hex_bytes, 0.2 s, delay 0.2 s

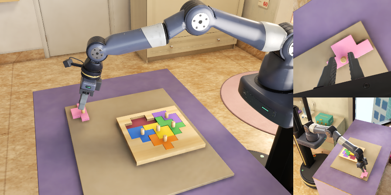R -237 562 836, -34 94 -5, -14 0 99, 26. Base. Camera 621, 0 54 84, 100 0 0

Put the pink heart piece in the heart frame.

7D080C87C800800800C49800800800
